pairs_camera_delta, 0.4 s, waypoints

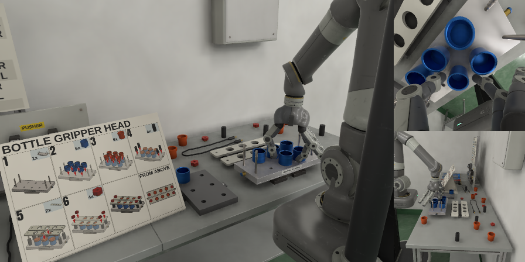R 308 82 1003, -3 95 30, 95 12 -29, 59, tips 0 -42 175, 30 122 160, 0 40 178, -30 122 160. Base. Camera 524, -4 -93 -36

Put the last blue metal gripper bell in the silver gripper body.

position x=-14 y=-56 z=-20 thumb thumb_x=+0 thumb_y=+0 thumb_z=+0 index index_x=+0 index_y=+2 index_z=-2 middle middle_x=+0 middle_y=+0 middle_z=+0 ring ring_x=+0 ring_y=+3 ring_z=-3 | base forward=+0 left=+0 turn_left=+0.0
